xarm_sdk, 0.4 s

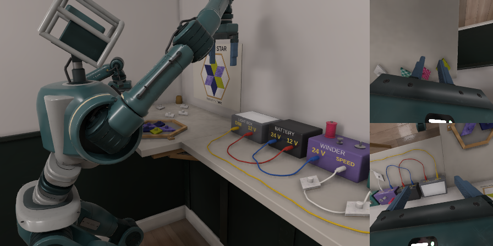R 488 -110 298, 0 0 -100, 0 100 0, 110. L 283 461 65, 7 13 -99, -89 45 0, 32. Base. Camera -94 -894 373, 46 84 -29, 87 -49 -3
right.set_servo_cartesian([488.3, -109.9, 297.8, 180.0, 0.0, 180.0])
right.set_gripper_position(850)
left.set_servo_cartesian([283.5, 460.7, 65.0, -179.8, 8.2, -116.5])
left.set_gripper_position(251)
base.move(0.0, 0.0, 0.0)

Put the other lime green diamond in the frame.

right.set_servo_cartesian([488.2, -109.7, 298.1, 180.0, 0.0, 180.0])
left.set_servo_cartesian([268.9, 509.8, 55.5, -179.7, 8.2, -102.2])
base.move(-0.2, -0.1, 0.0)
